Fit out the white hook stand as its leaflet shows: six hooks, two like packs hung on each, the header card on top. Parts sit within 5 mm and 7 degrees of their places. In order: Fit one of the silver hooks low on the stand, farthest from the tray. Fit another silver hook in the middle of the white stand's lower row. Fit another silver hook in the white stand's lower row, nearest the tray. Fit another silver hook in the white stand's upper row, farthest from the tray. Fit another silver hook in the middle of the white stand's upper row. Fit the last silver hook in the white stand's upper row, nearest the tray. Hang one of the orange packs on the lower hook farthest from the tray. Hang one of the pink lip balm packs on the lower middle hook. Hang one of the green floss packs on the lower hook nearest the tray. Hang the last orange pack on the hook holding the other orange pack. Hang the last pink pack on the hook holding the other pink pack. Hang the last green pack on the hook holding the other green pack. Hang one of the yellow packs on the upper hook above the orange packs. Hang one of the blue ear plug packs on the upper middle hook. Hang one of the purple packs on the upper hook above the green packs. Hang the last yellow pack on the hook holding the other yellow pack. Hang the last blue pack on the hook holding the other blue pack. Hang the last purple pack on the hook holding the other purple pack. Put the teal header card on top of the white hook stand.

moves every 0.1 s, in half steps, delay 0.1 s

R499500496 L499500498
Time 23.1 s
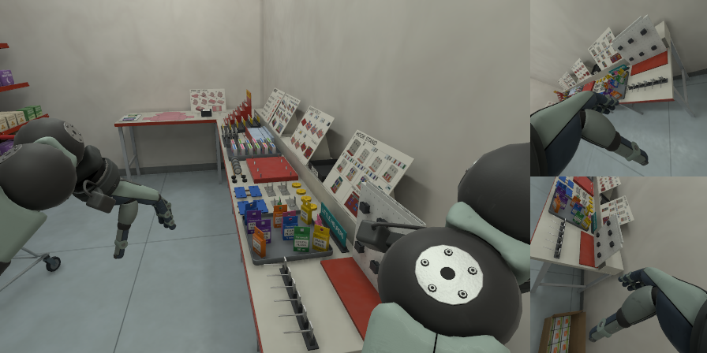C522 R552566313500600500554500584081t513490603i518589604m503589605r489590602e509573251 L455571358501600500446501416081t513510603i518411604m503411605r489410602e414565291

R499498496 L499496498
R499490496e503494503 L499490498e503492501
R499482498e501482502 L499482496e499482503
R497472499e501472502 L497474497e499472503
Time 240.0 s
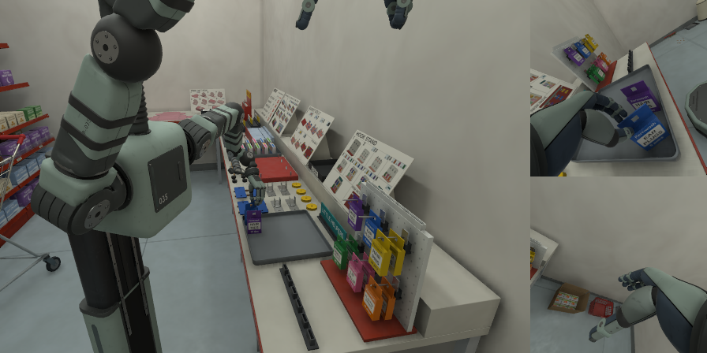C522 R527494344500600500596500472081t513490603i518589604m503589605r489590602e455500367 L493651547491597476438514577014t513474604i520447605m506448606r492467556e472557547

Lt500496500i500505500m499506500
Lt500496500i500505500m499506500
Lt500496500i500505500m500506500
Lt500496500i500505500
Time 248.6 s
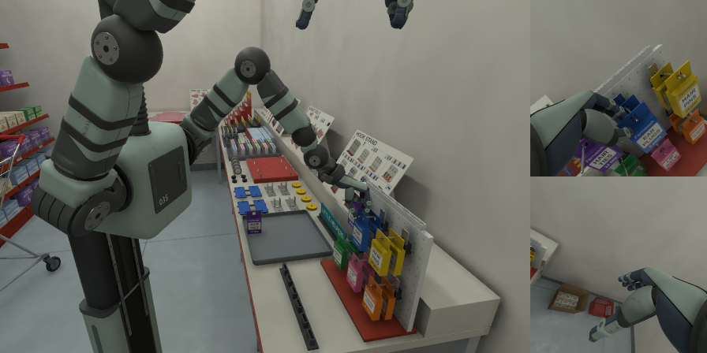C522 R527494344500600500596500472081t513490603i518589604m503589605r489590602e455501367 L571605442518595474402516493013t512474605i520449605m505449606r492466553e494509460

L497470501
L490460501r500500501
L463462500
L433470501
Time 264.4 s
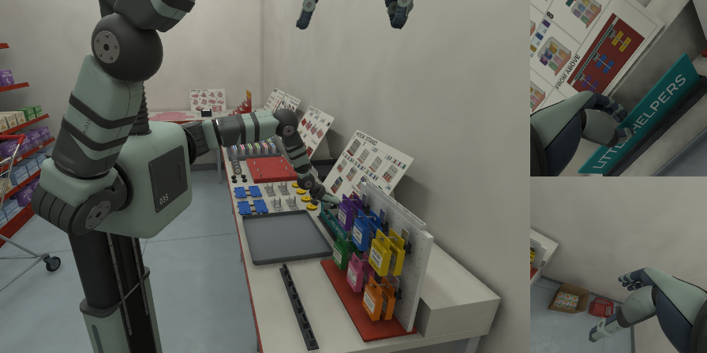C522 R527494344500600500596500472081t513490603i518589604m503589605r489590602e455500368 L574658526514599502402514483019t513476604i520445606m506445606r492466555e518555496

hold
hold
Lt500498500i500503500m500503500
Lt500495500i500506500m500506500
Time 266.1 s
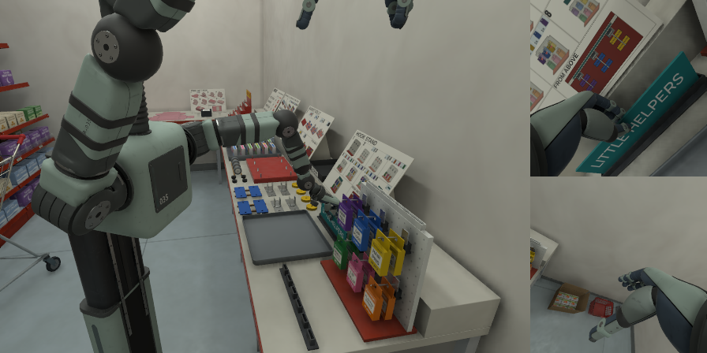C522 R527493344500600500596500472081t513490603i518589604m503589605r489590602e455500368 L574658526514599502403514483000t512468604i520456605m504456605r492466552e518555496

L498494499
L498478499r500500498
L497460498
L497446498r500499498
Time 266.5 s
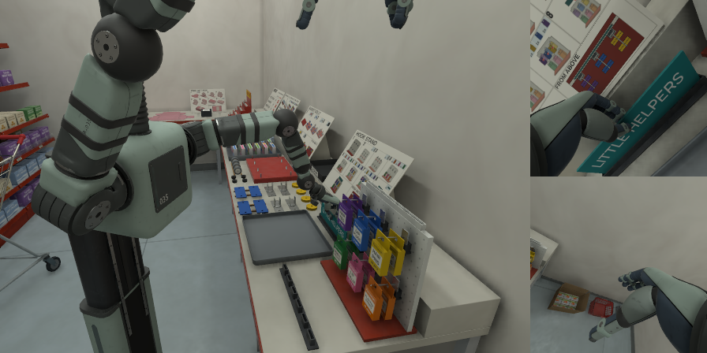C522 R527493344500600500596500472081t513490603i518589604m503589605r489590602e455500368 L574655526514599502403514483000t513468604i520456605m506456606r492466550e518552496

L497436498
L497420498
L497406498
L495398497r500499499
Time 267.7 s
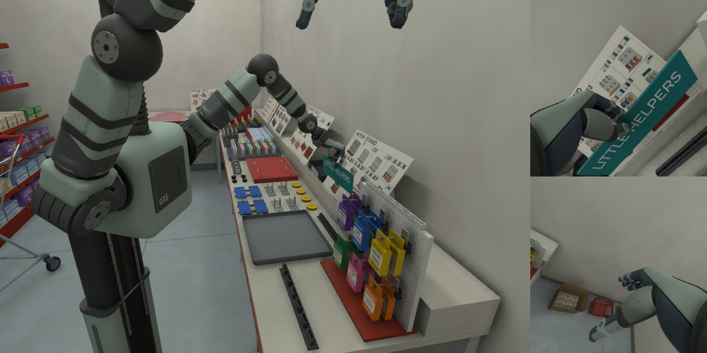C522 R527493344500600500596500472081t513490603i518589604m503589605r489590602e455500368 L572596526514599503403514482000t513468604i520456605m506456605r492464547e498510485

L497394485
L503402467
L508412447502500501500
L514434423
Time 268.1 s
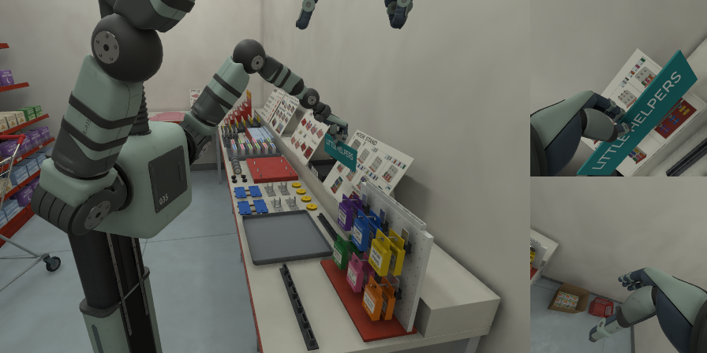C522 R527493344500600500596500472081t513490603i518589604m503589605r489590602e455500367 L573574521514599503403514482000t513468604i520456605m506456605r492464547e489503479

L518458409502500501500
L521480399503500502500
L522496397e503514426
L522504397503500499500
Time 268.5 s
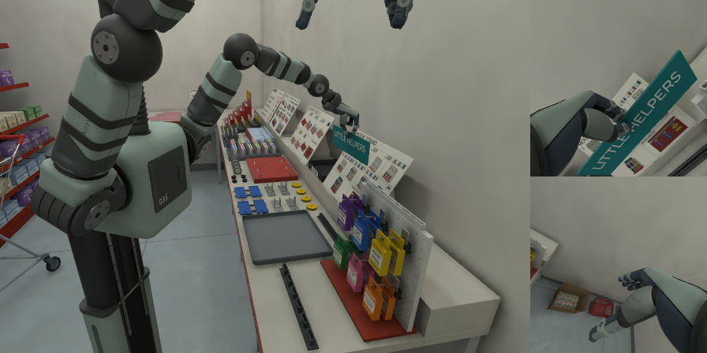C522 R527494344500600500596500472081t513490603i518589604m503589605r489590602e455500368 L577566502513599505402513483000t513468604i520456605m506456605r492464547e487503464

L522504397503500499500t500489496i499503499m499507496
L519504398
L519504398502500501500
L521504399504500500500e502518464
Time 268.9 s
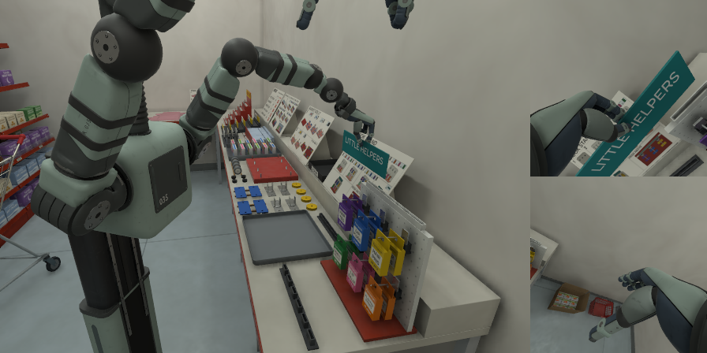C522 R527494344500600500596500472081t513490603i518589604m503589605r489590602e455500368 L583568480513599506402514483000t513468604i520455605m506457605r492464547e487506452

L525504397e504512481
L524504398503500499500e508510491
L522508402e516514493
L516514412e521520491
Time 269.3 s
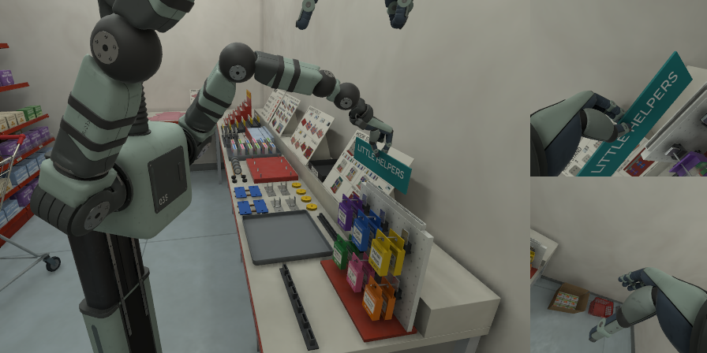C522 R527494344500600500596500472081t513490603i518589604m503589605r489590602e454500368 L588569457512599509402514483000t513468604i520455605m506457605r492464547e487509448

L513518422502500501500e524526491
L511518441e524524491
L507516460e519522490
L502510480
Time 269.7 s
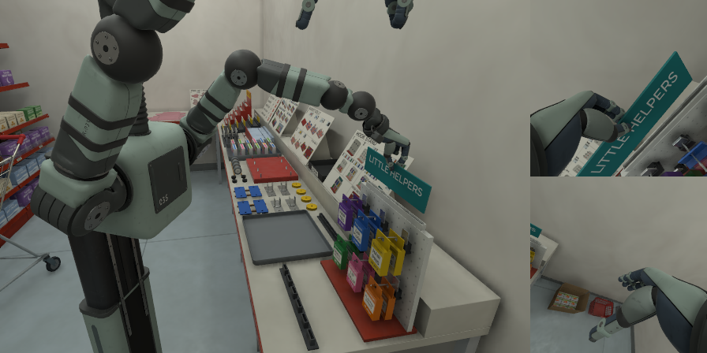C522 R527494343500600500596500472081t513490603i518589604m503589605r489590602e454500368 L592573442512599509402513483000t513468604i520455605m506457605r492464547e491513446

L497504494
hold
hold
hold
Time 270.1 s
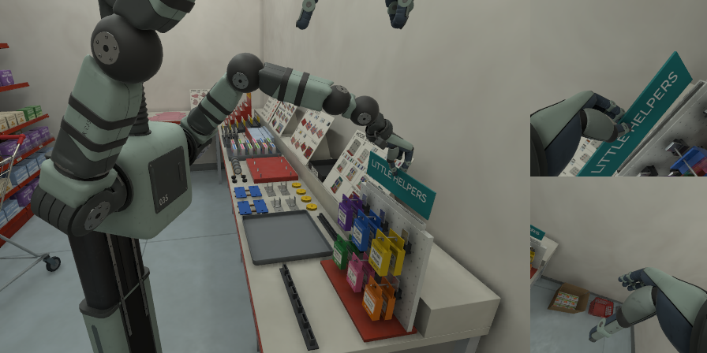C522 R527493344500600500596500472081t513490603i518589604m503589605r489590602e455500368 L592574440512599509402513483000t513468604i520455605m506457605r492464547e491513446

hold
L498498503
hold
L497498505
hold
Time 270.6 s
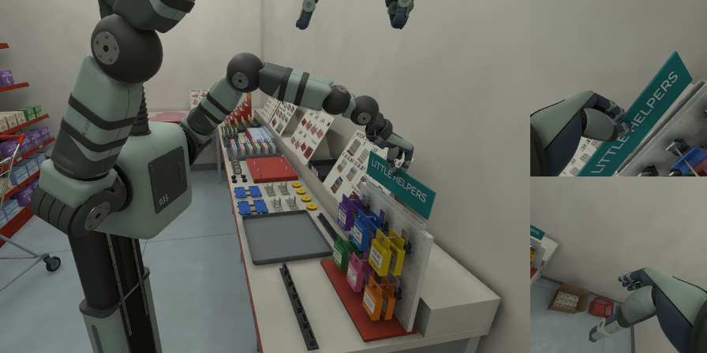C522 R527494344500600500596500472081t513490603i518589604m503589605r489590602e455500367 L592574441512599509402513483000t513468604i520455605m506457605r492464547e491513446

hold
hold
L497502501499504502500
L497504501496510502500
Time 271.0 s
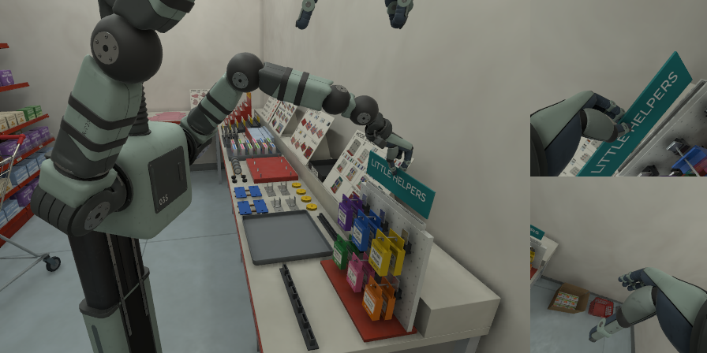C522 R527494344500600500596500472081t513490603i518589604m503589605r489590602e455500367 L592574441512599509402513484000t513468604i520455605m506457605r492464547e491513446

L497504501496512502500
L496502502496512502500
hold
hold
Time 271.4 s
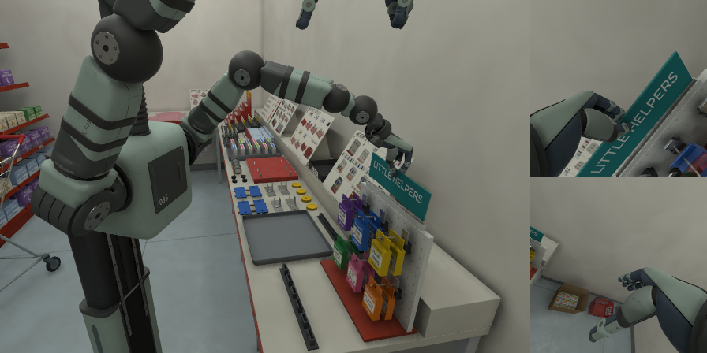C522 R527493344500600500596500472081t513490603i518589604m503589605r489590602e455500367 L592575441510599506401511491000t513468604i520455605m506457605r492464547e492512449

hold
hold
hold
hold
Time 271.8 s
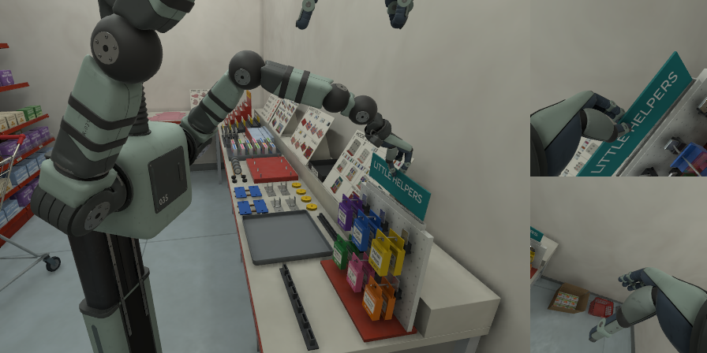C522 R527494344500600500596500472081t513490603i518589604m503589605r489590602e455500367 L592575441510599506401511491000t513468604i520455605m506457605r492464547e492512449

L495502501
L495504501
L495504501
L496504502
L497506501
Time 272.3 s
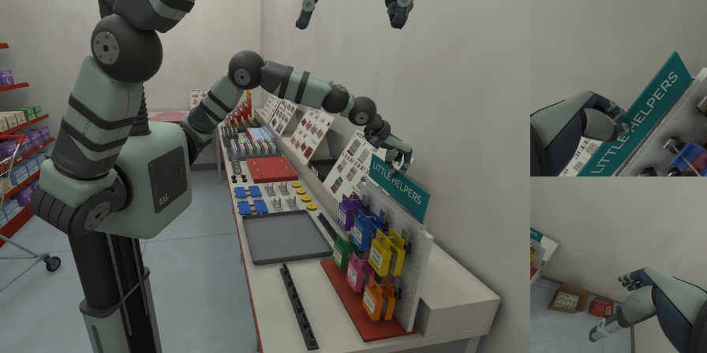C522 R527494344500600500596500472081t513490603i518589604m503589605r489590602e455500367 L591576441510599506401511491000t513468604i520455605m506457605r492464547e492512449

L497508501
L498510499
L498508499
L497508501498502499500
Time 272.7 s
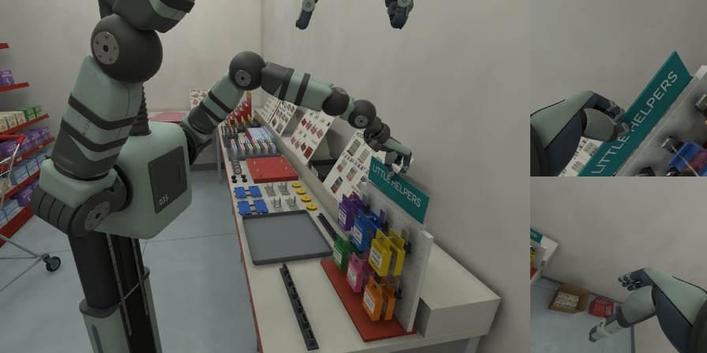C522 R527494344500600500596500472081t513490603i518589604m503589605r489590602e455500367 L591578441510599506401511491000t513468604i520455605m506457605r492464547e493513449

L496510502496502500500
L498508503494500499500
L498508503494500499500
L497510505
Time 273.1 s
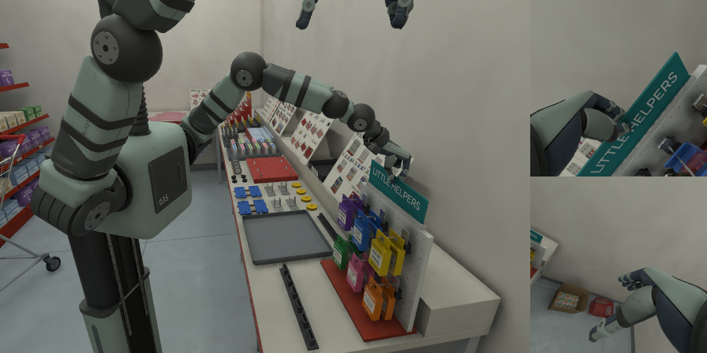C522 R527494344500600500596500472081t513490603i518589604m503589605r489590602e455500367 L592581441511599503401511491000t513468604i520455605m506457605r492464547e493513450

L497510505496500500500
L496506502
L497504501498500499500
hold
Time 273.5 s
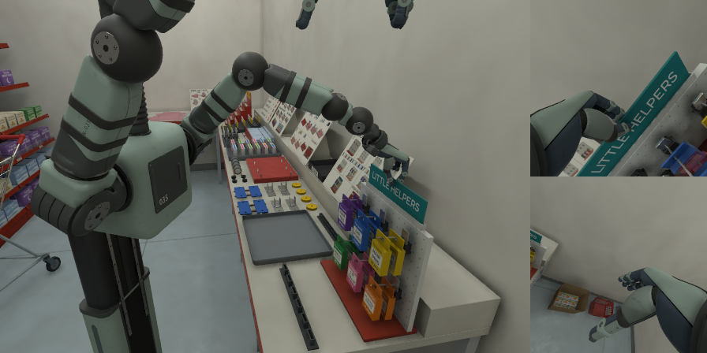C522 R527493344500600500596500472081t513490603i518589604m503589605r489590602e455500367 L592583441511599500401511491000t513468604i520455605m506457605r492464547e494513451

hold
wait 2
L497500501
hold
Lt499490496
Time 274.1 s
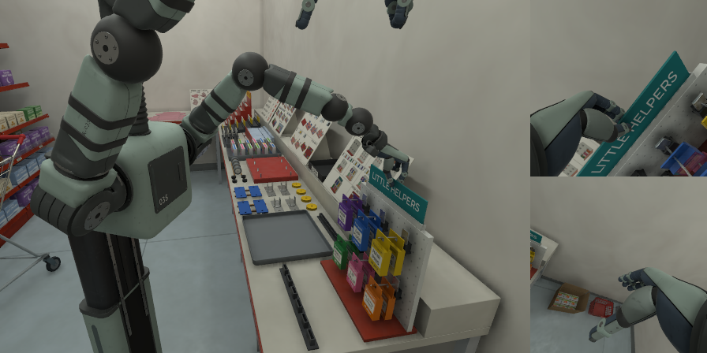C522 R527493344500600500596500472081t513490603i518589604m503589605r489590602e455500367 L592583441511599500401511491000t513468604i520455605m506457605r492464547e494513451

hold
hold
L497500501t500494498i500502499m499504498
Lt500499500i500501500m500501500
Lt500501500i500499500m500499500
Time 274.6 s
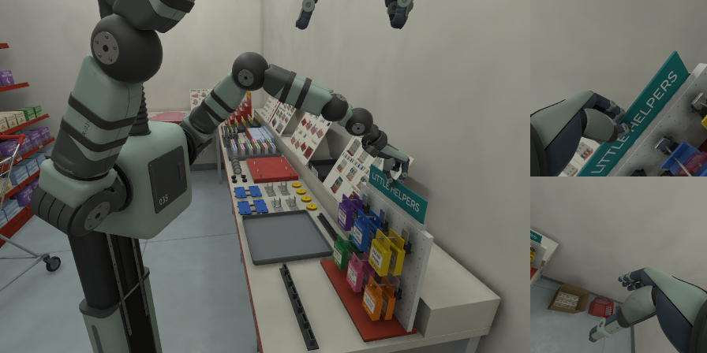C522 R527494344500600500596500472081t513490603i518589604m503589605r489590602e455500367 L592583441511599500401511491001t513469604i520455605m506457605r492464547e494513451

hold
Li500498500m500499500
L497500501t500501500m500499500
Lt500504500i500496500m500495500
Lt500508500i500492500m500489500r500501503
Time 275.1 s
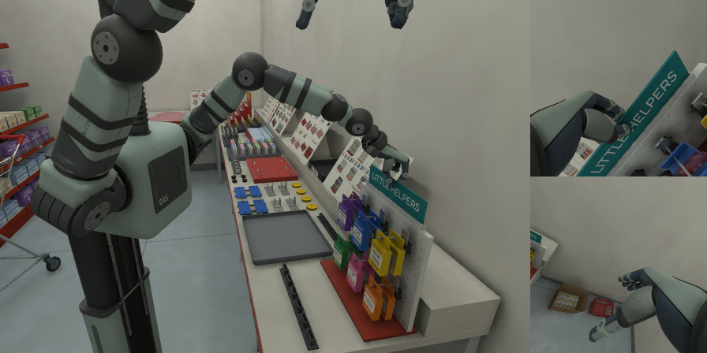C522 R527494344500600500596500472081t513490603i518589604m503589605r489590602e455500367 L592583441511599500401511491004t512471604i520453605m506455605r492464547e494513451

Li500492500r500501504
Li500494500m499493500r500501505
Lt500501500r500501505
Lr500501504
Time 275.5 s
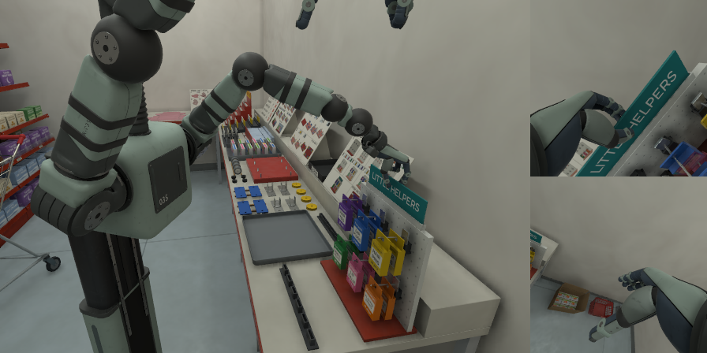C522 R527493344500600500596500472081t513490603i518589604m503589605r489590602e455500367 L591583441511599500401511491021t512478604i520445605m506444605r492466552e494513451

L497494501
L497486501
L497474501
L495460501
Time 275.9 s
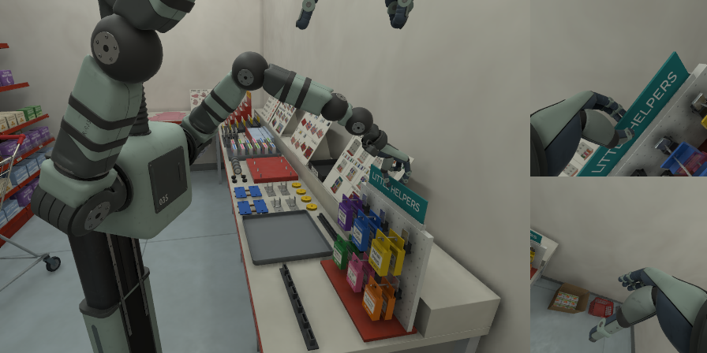C522 R527494344500600500596500472081t513490603i518589604m503589605r489590602e455500367 L591581441511599500401511491021t512478604i520444605m505443605r492466555e493512451

L479456500
L446468497
L415482495
L399488495e430454506
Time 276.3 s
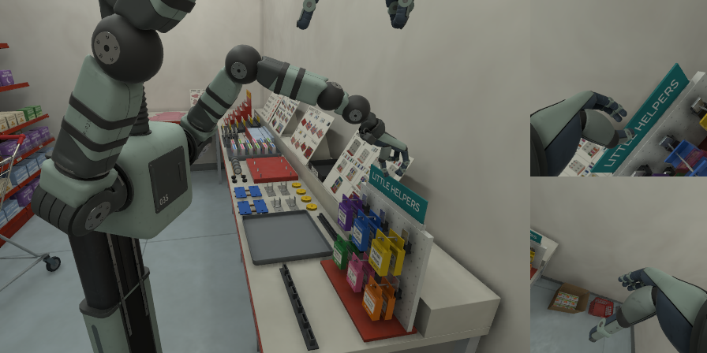C522 R527494344500600500596500472081t513490603i518589604m503589605r489590602e455500368 L584574441511599500401511491021t512477604i520444605m505443605r492466555e483505451

L400490493e436456523
L408492496e444462533
L423494497e454472529
L444496498e465482517
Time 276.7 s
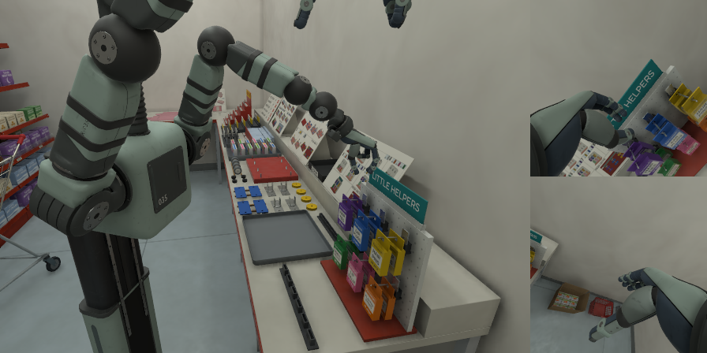C522 R527493344500600500596500472081t513490603i518589604m503589605r489590602e455500367 L564572439512599500401512491021t512477604i520444605m505443605r492466555e470496456

L462498499
L480498498
hold
hold
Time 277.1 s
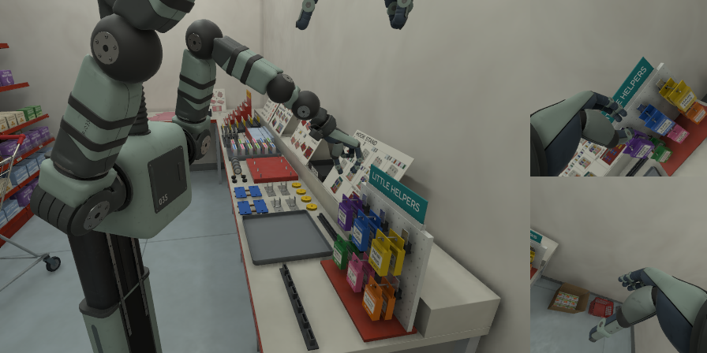C522 R527494344500600500596500472081t513490603i518589604m503589605r489590602e455500367 L558572439511599500401511491021t512477604i520444605m505443605r492466555e466495457

hold
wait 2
L496498502
hold
hold
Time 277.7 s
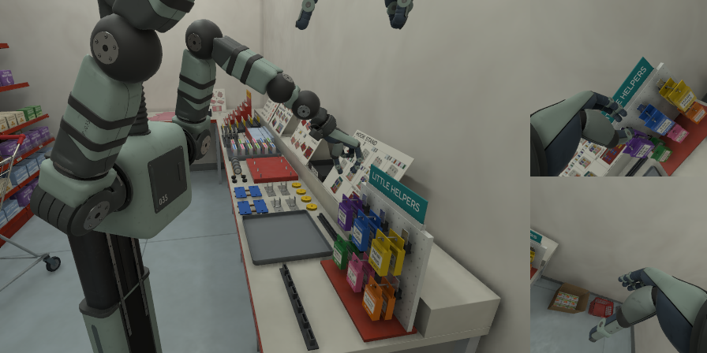C522 R527494344500600500596500472081t513490603i518589604m503589605r489590602e455500367 L558572439511599500401511491021t512477604i520444605m505443605r492466555e466495457

L499498502
hold
hold
hold
hold
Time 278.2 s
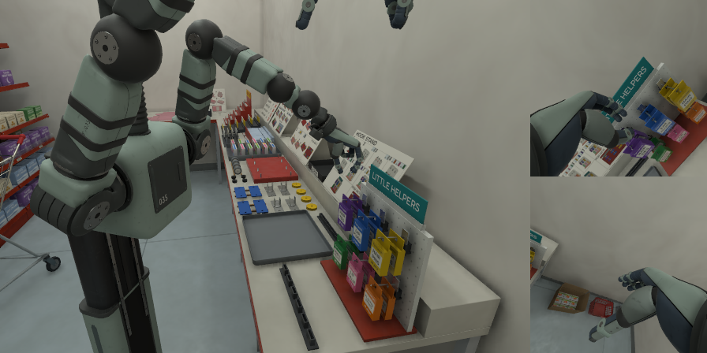C522 R527494344500600500596500472081t513490603i518589604m503589605r489590602e455500367 L558572439511599500401511491021t512477604i520444605m505443605r492466555e466495457

hold
hold
hold
hold
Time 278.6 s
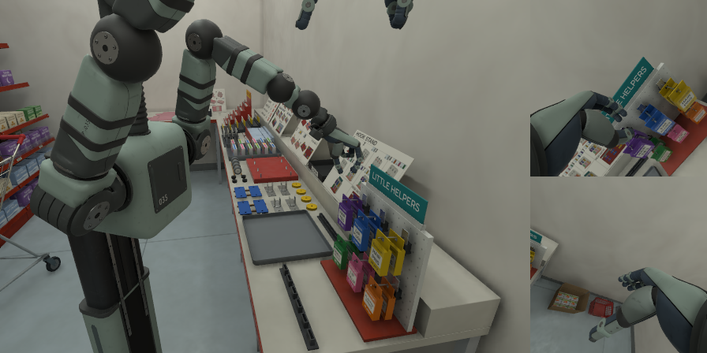C522 R527494344500600500596500472081t513490603i518589604m503589605r489590602e455500367 L558572439511599500401511491021t512477604i520444605m505443605r492466555e466495457

hold
hold
hold
hold
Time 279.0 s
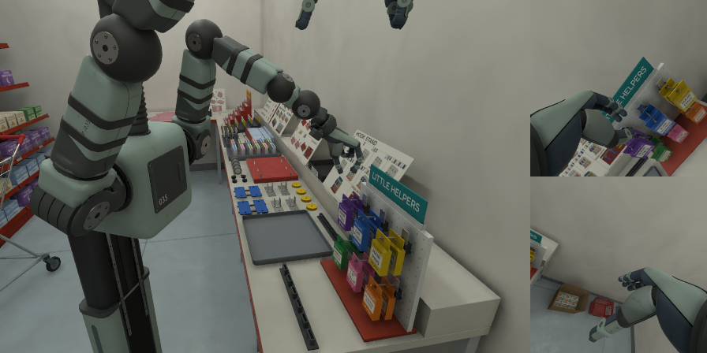C522 R527494344500600500596500472081t513490603i518589604m503589605r489590602e455500367 L558572439511599500401511491021t512477604i520444605m505443605r492466555e466495457

done
